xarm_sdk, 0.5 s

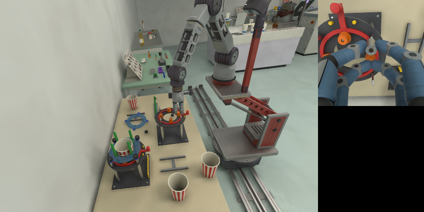R 635 320 241, 1 0 -100, 1 100 0, 9, tips 18 -12 146, 18 13 146, -18 6 143, -18 -5 144. Base. Camera 739 1102 830, 1 -83 -56, -99 6 -11
arm.set_servo_cartesian([635.2, 319.9, 240.8, -179.9, 0.5, 179.7])
arm.set_gripper_position(63)
arm.move_thumb(17.9, -12.1, 146.0)
arm.move_index(18.4, 13.2, 146.1)
arm.move_middle(-18.4, 5.8, 143.4)
arm.move_ring(-18.4, -5.4, 143.7)
base.move(0.0, 0.0, 0.0)

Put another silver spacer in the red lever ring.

arm.set_servo_cartesian([635.7, 322.1, 235.2, -180.3, 0.6, 179.7])
arm.set_gripper_position(0)
arm.move_thumb(18.0, 0.3, 140.1)
arm.move_index(18.4, -7.8, 136.1)
arm.move_middle(-18.4, -5.9, 137.7)
arm.move_ring(-18.4, 6.6, 136.7)
